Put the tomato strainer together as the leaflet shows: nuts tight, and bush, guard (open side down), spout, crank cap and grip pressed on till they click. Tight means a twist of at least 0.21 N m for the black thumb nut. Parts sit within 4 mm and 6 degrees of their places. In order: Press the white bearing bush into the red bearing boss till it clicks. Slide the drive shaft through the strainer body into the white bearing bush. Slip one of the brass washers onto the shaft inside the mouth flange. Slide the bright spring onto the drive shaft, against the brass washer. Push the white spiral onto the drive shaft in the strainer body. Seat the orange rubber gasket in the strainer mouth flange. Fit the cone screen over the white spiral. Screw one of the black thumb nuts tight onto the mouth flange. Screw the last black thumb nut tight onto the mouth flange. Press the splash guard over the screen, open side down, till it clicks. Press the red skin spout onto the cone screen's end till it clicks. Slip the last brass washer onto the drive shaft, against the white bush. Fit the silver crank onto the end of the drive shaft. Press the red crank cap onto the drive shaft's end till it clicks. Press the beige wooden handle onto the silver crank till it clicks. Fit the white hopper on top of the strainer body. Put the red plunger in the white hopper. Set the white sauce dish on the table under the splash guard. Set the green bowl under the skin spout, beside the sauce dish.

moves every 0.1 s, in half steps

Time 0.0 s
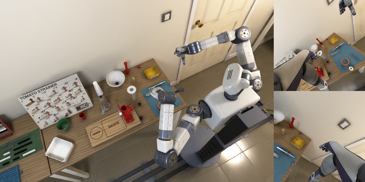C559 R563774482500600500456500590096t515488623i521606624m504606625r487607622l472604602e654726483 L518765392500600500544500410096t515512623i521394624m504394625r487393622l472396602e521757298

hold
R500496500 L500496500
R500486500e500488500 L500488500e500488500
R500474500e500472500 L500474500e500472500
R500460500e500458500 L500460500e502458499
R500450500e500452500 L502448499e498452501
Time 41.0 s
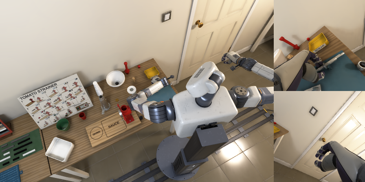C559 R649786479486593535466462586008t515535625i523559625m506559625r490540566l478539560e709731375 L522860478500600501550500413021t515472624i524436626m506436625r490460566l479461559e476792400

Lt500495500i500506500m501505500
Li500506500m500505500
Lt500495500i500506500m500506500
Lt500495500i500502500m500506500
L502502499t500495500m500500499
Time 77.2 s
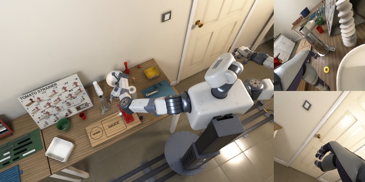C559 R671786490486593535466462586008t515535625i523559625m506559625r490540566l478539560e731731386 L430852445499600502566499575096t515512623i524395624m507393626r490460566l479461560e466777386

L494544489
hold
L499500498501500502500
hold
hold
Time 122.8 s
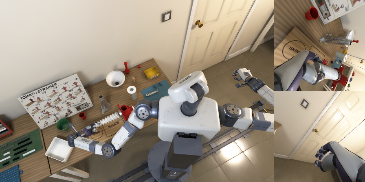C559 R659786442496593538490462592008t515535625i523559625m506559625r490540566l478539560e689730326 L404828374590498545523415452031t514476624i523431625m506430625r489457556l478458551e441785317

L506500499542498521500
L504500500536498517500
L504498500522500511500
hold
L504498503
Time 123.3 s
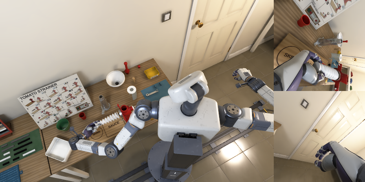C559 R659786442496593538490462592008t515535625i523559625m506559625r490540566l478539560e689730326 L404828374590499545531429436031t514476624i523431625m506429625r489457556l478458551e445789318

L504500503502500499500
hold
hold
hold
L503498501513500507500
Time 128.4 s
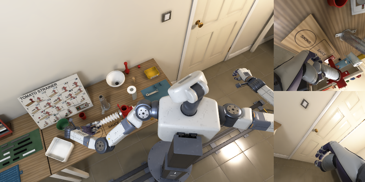C559 R659786442496593538490462592008t515535625i523559625m506559625r490540566l478539560e689730326 L404828375590500545499400502031t516476624i523431625m506430625r489457556l478458551e432778322

L503498501536500517500
L504500498539498518500
L504498500537498519500t502471490
L501498502537500519500
L501498502536500517500
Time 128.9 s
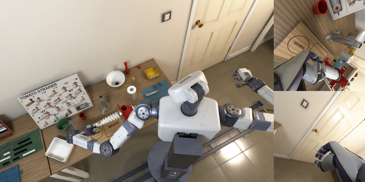C559 R659786442496593538490462592008t515535625i523559625m506559625r490540566l478539560e689730326 L404828375590500544514405471031t516476624i523431625m506430625r489457556l478458551e439782317

L501500502536500517500
L501500502536500517500
L503498501537500519500
L504498500537498519500
L504500500536498517500
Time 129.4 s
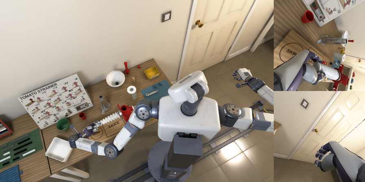C559 R659786442496593538490462592008t515535625i523559625m506559625r490540566l478539560e689730326 L405828375589500545528422444031t516476624i523431625m506430625r489457556l478458551e444788317

L504498503536500517500
L503500501536500517500t501471490
L503498501537500519500
L503500501536500517500
L503500501536500517500
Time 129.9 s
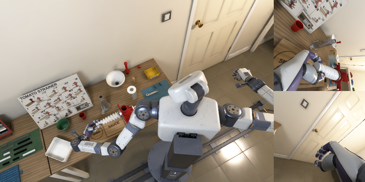C559 R659786442496593538490462592008t515535625i523559625m506559625r490540566l478539560e689730326 L405828375590500545538448423031t515476624i523431625m506430625r489457556l478458551e448793320

L503500501536500517500
L503498501537500519500
L503498501537500519500
L503500501536500517500
L501500502532500515500
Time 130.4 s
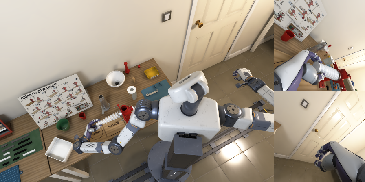C559 R659786442496593538490462592008t515535625i523559625m506559625r490540566l478539560e689730326 L405828375590500545544480412031t515476624i523431625m506430625r489457556l478458551e448796325

hold
hold
hold
hold
hold
L502500499502500499500
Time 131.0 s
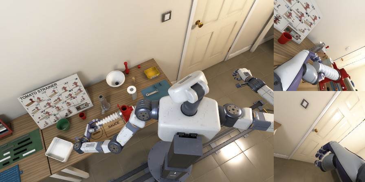C559 R659786442496593538490462592008t515535625i523559625m506559625r490540566l478539560e689730326 L405828375590499544544486411031t515476624i523431625m506430625r489457556l478458551e447796327

Le500496491
L503500501
L506500503
L509500504
L509500504
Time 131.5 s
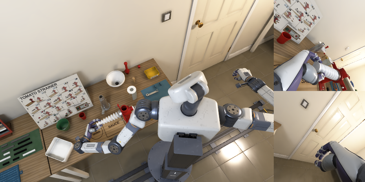C559 R659786442496593538490462592008t515535625i523559625m506559625r490540566l478539560e689731326 L406828375590499544544486411031t515476624i523431625m506430625r489457556l478458551e448796326

L508500503
L508500503
L509500504
L500498500
L500500500
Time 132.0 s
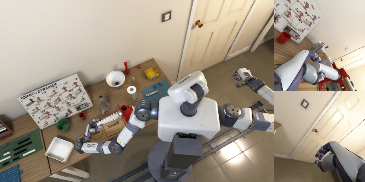C559 R659786442496593538490462592008t515535625i523559625m506559625r490540566l478539560e689731326 L406827375590499544544486411031t515476624i523431625m506430625r489457556l478458551e448797326

hold
hold
hold
hold
hold
L503498501498500501500
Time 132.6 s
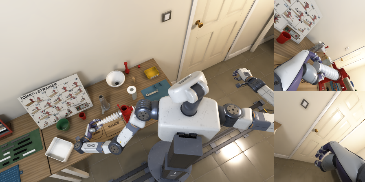C559 R659786442496593538490462592008t515535625i523559625m506559625r490540566l478539560e689731326 L407828375590499544544486411031t515476624i523431625m506430625r489457556l478458551e448796326

L503494501497500504500
hold
L502492499497500504500
L502494499501500502500
L503496501502500499500
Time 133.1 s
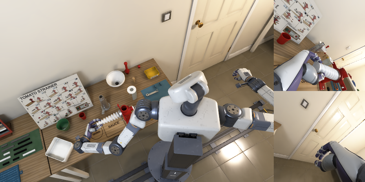C559 R659786442496593538490462592008t515535625i523559625m506559625r490540566l478539560e689731326 L407826375590501544544486411031t515476624i523431625m506430625r489457556l478458551e449796324

L501500502503500494500
L500502500504500491500
L501500502504500491500
L503500501504500491500
L503500501503500494500
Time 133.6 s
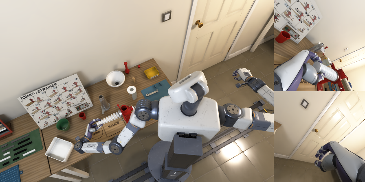C559 R659786442496593538490462592008t515535625i523559625m506559625r490540566l478539560e689731326 L407826375589495545544486411031t515476624i523431625m506429625r489457556l478458551e448797326

L502504499503500494500
L501504502501502497500
L502506504498502501500
L503504501497500506500
L504506500497500508500
